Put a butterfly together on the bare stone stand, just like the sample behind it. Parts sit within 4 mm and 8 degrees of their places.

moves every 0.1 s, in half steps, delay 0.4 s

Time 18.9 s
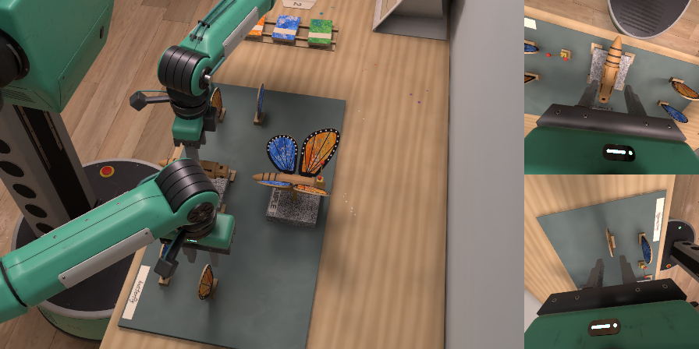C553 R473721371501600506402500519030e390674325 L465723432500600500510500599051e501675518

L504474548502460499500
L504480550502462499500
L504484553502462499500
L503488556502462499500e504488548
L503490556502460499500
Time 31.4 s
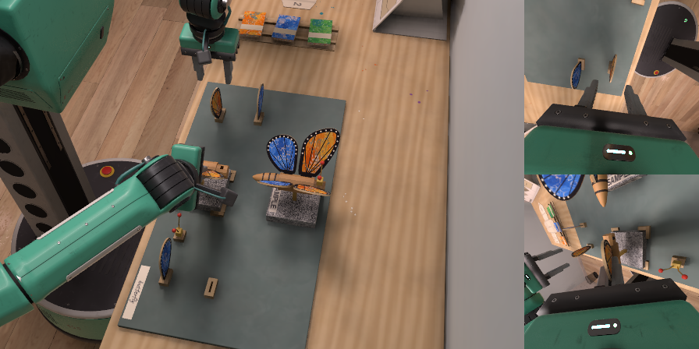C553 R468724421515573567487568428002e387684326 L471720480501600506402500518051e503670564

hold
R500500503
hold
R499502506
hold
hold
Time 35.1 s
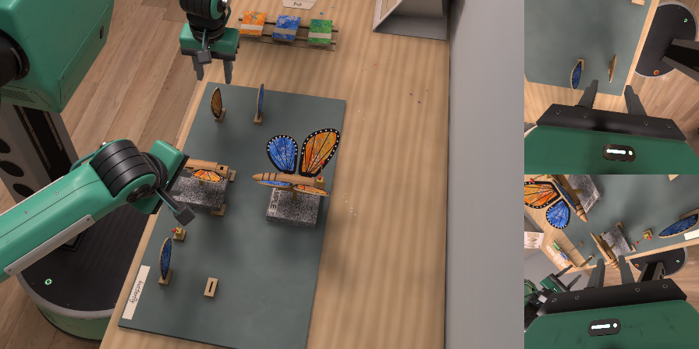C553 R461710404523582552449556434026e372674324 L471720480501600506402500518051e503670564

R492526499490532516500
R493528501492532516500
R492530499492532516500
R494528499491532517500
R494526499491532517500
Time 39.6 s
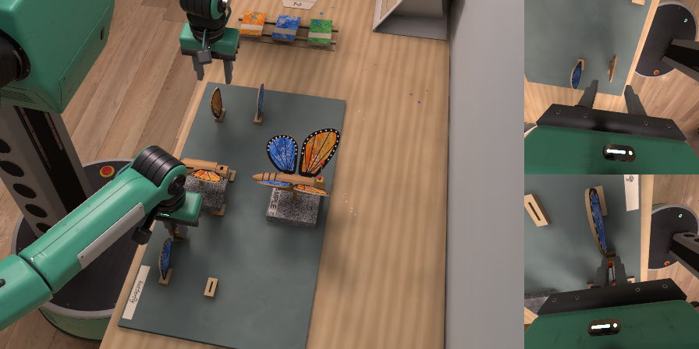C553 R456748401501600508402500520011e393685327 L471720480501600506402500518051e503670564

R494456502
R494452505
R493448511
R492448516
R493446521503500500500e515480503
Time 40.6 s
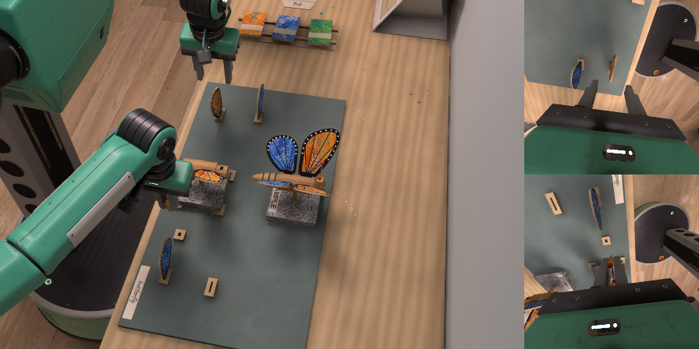C553 R453726404501600509402499520011e395678326 L471720480501600506402500518051e503670564

R519472544503500500500
R523482545
R529490546502500499500
R536496543
R543506538502500499500e552502527
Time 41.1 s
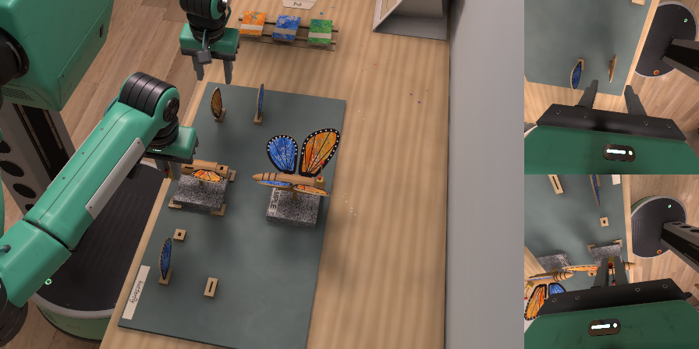C553 R456715414501599511402499519011e406675329 L471720480501600506402500518051e503670564

R545512531503500500500
R543518525
R538522519502500499500
R530524512
R523526507
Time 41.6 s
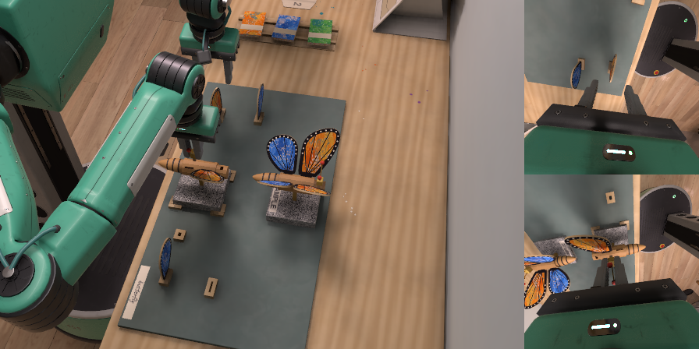C553 R466715424501599512402499519011e421675336 L471720480501600506402500518051e503670564

R517524505502500499500
R508520504
R503514500
R502508499
R500504500
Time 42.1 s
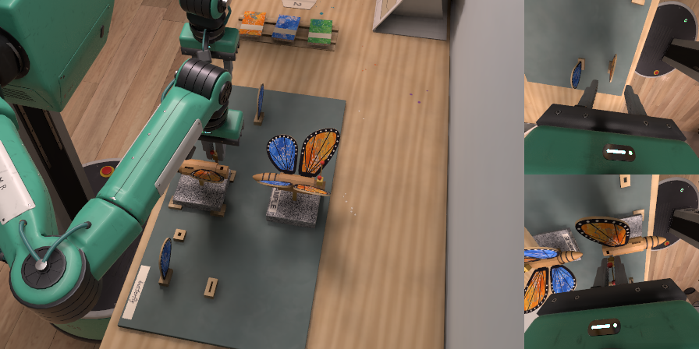C553 R475721427501599513402499519011e428678340 L471720480501600506402500518051e503670564

R498500501
hold
hold
R498500501
R498502501
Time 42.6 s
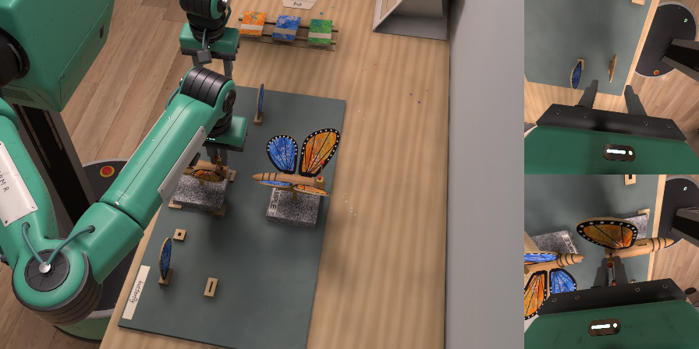C553 R476724427502599514402499519011e428681341 L471720480501600506402500518051e503670564

R498504501
R498504501498500501500
hold
R498502504
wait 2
R497498500
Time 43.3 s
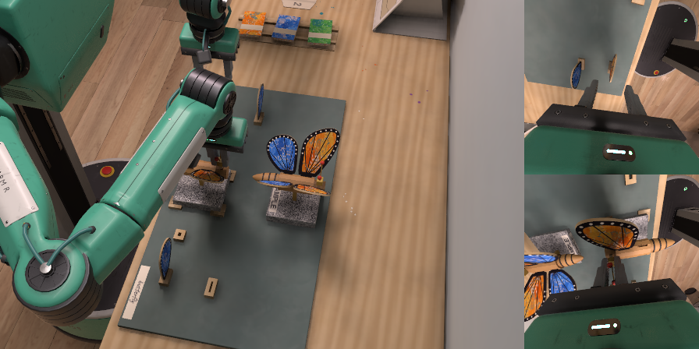C553 R476725427501599513402499519011e428681341 L471720480501600506402500518051e503670564

hold
hold
hold
R500498500
hold
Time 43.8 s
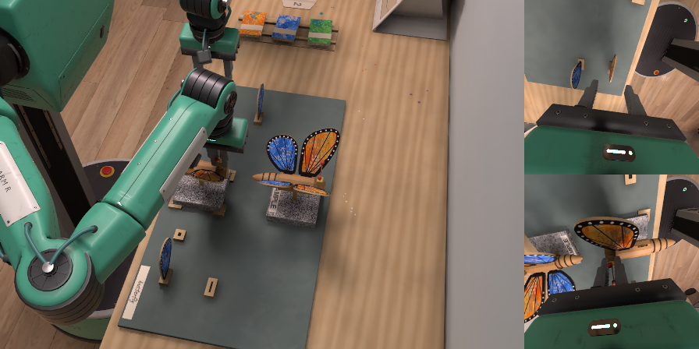C553 R476726428501599513402498519011e428681341 L471720480501600506402500518051e503670564

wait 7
R498500501
R498502501
R498504501
hold
R498502501
hold
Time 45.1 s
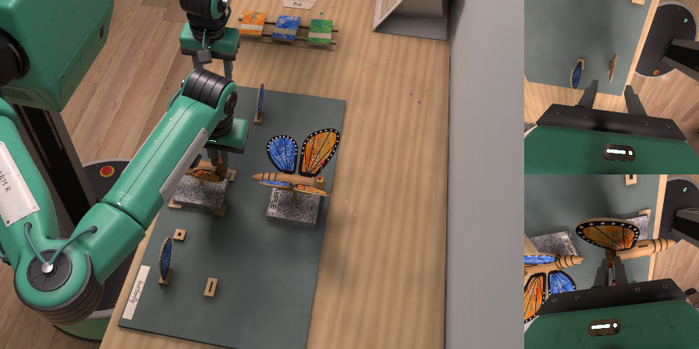C553 R477726427501599513402498519011e428681341 L471720480501600506402500518051e503670564

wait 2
R498500501
R498502501
R498506501
R498508501
R498508501
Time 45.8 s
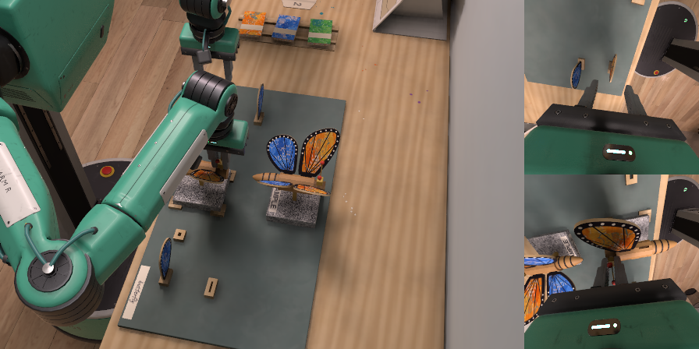C553 R477727427501599513402498519011e428682341 L471720480501600506402500518051e503670564

R500506503
R498506504
R498504504
hold
hold
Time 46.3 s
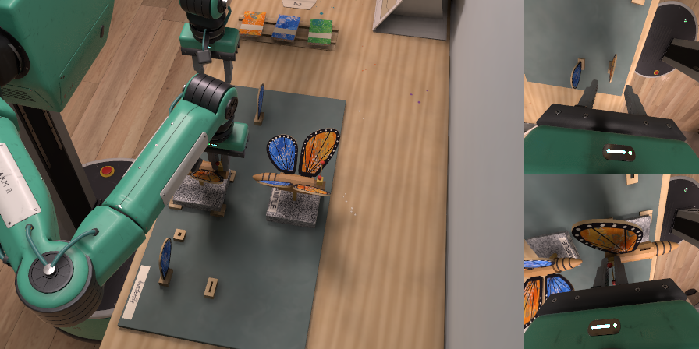C553 R477729427501599513402498519011e428683341 L471720480501600506402500518051e503670564

R497502502500500500514
R497502502500500500510
R495502504
R496498501
R496494501
R497490500
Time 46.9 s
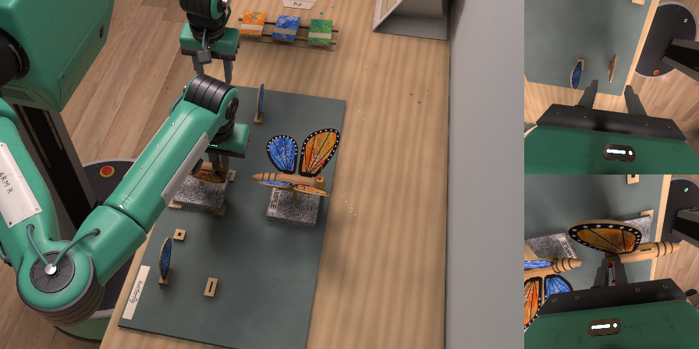C553 R477729427501599513402498519011e428683341 L471720480501600506402500518051e503670564

R499480498
R499472498
R499462496
R498456494
R493448491
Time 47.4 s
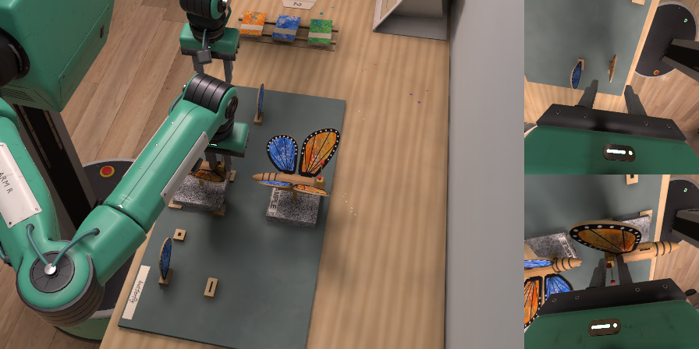C553 R477729427501599513402498519021e428683341 L471720480501600506402500518051e503670564

R480444485
R470448475
R466456463e462476474
R464466455497500500500
R463474447496500501500
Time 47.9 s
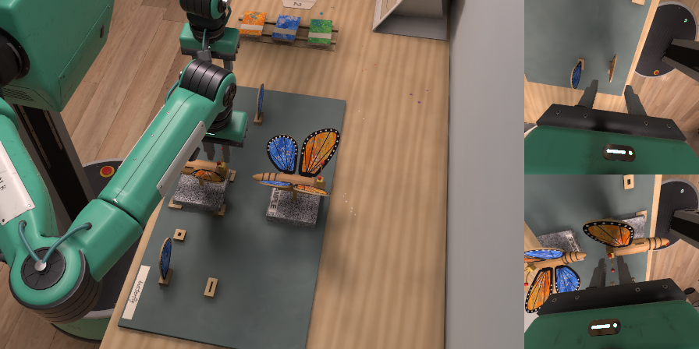C553 R476718425501599513402498519021e428678340 L471720480501600506402500518051e503670564

R464482445493500501500
R464492445493500501500
R467500442493500501500e439492477
R471506441493500501500
R471512441493500501500
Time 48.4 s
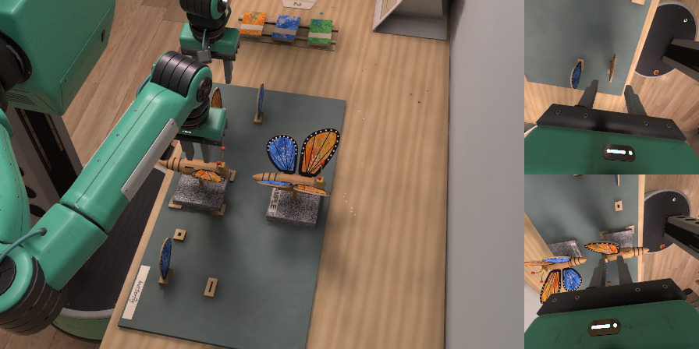C553 R468708415501599511402499519021e416672333 L471720480501600506402500518051e503671564

R471520441491500502500
R474522441493500501500
R474526444493500501500
R478532446493500501500
R482538448493500501500
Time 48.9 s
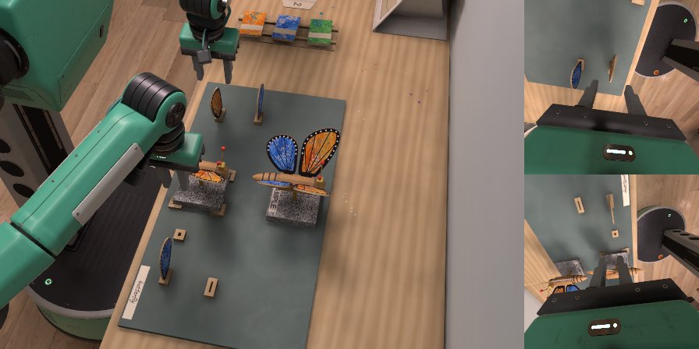C553 R459709399501600505402500519021e399671327 L471720480501600506402500518051e503670564

R486538460493500501500
R489536473492500499500
R496532485
R501526492496502501500
R500516497
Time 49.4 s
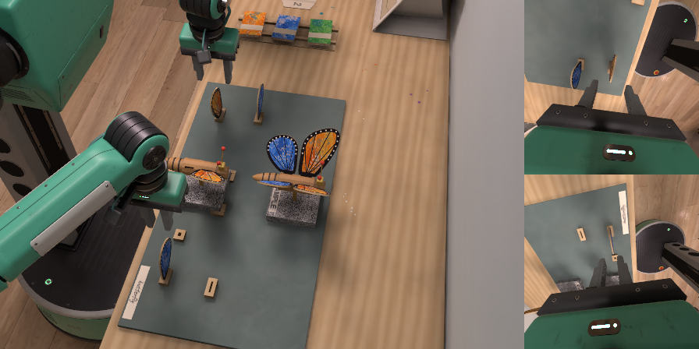C553 R453717384500600499402500519021e383673324 L471720480501600506402500518051e503670564

R500510503497500500500
hold
hold
hold
R498504501500500500496
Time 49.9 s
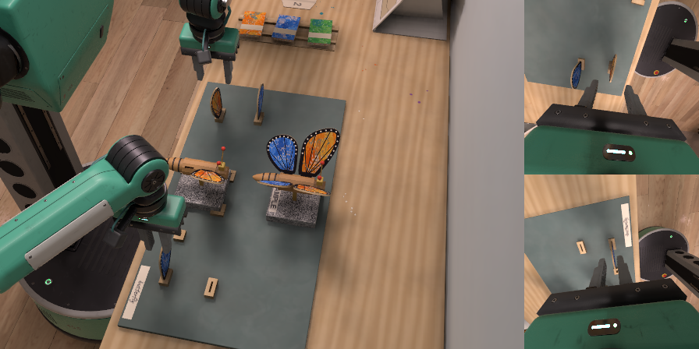C553 R452725379499600495402500519021e380674324 L471720480501600506402500518051e503670564

R497512500
R496524501
R497532502
R498536501
R500534497
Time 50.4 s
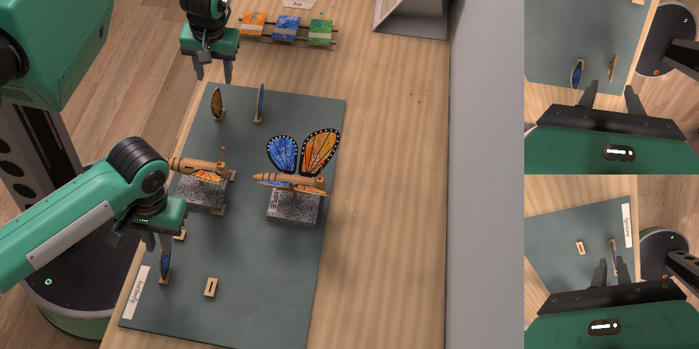C553 R452727379500600494402501519017e380675324 L471720480501600506402500518051e503670564

R499534498
R498532501500500500500
R500524503
R498514501
R497506502500500500500
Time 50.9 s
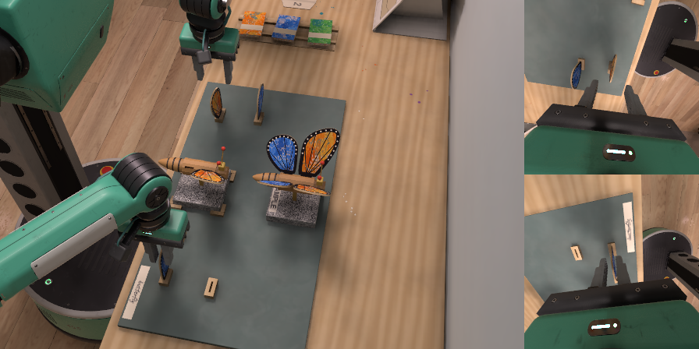C553 R452736379499600494402501519017e379677324 L471720480501600506402500518051e503670564

hold
hold
hold
R500496503500500500483
hold
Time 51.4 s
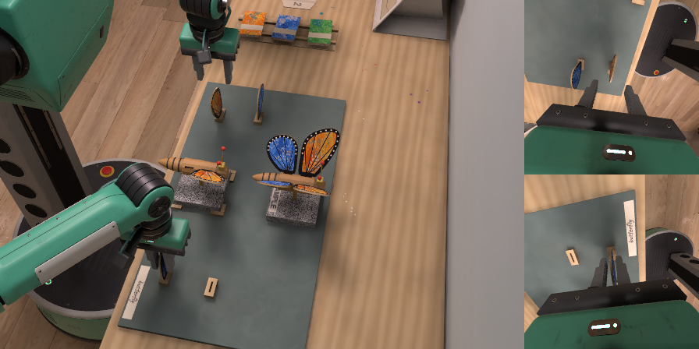C553 R451741379499600494402500519017e379678324 L471720480501600506402500518051e503670564

R498498501
hold
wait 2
R498496501
hold
R498492501
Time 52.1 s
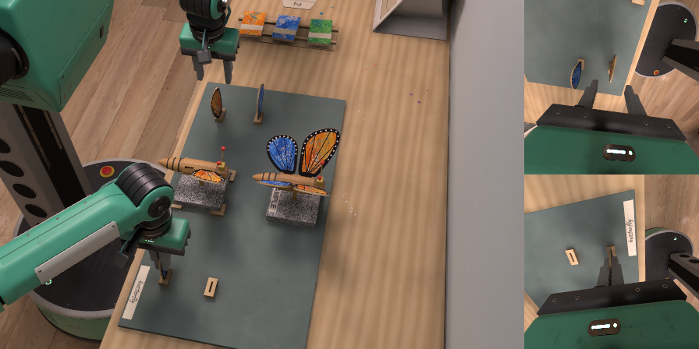C553 R451741379499600494402500519002e379678324 L471720480501600506402500518051e503670564

R498488504
R500484503
R500482503
R497476502
R495472504500498500500
R495470507502496499500
R496470508503492498500
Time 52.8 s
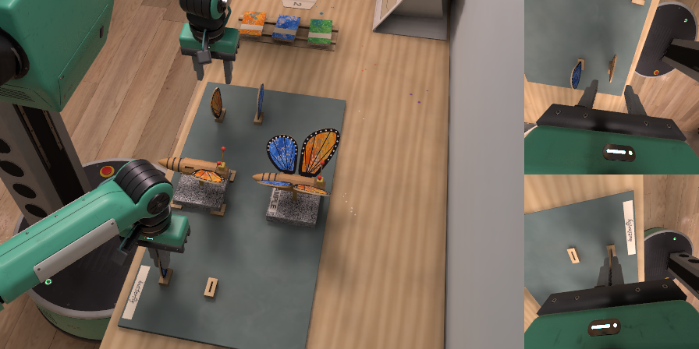C553 R451739379499600494402500519002e379678324 L471720480501600506402500518051e503670564

R495470509503486495500
R496470511507482492500
R498470517510476490500
R499472521512472486500
R500476526512468486500
